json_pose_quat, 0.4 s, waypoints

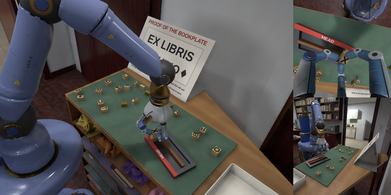R 425 -190 71, 0 1 -100, 25 97 1, 24, tips 0 -18 130, 19 8 132, -19 8 132. Base. Camera 55 -555 642, 51 59 -62, 77 -64 4
{"arm": {"position": [0.425, -0.190, 0.071], "rotation": [0.001, -0.129, -0.992, -0.004], "gripper": 0.024, "thumb": [0.000, -0.018, 0.130], "index": [0.019, 0.008, 0.132], "middle": [-0.019, 0.008, 0.132]}, "base": [0.000, 0.000, 0.000]}

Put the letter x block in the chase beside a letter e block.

{"arm": {"position": [0.426, -0.208, 0.062], "rotation": [-0.001, -0.081, -0.997, -0.001], "gripper": 0.009, "index": [0.011, 0.007, 0.128], "middle": [-0.011, 0.007, 0.128]}}
